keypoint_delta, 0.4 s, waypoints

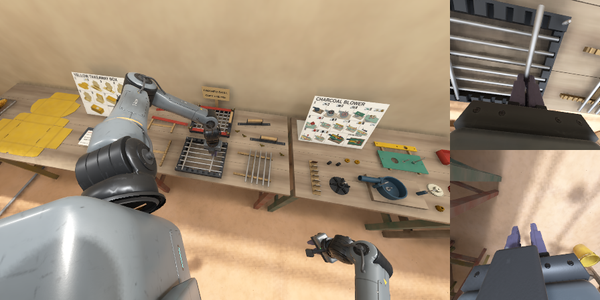R 414 835 -39, 0 100 0, 37 0 -93, 24. L -66 804 440, 0 100 1, 98 0 -20, 9. Base. Head 68 60. Camera 1709, 0 87 50, 100 0 0

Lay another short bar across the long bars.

R500500500 L378500520492500503509500499 B500500500
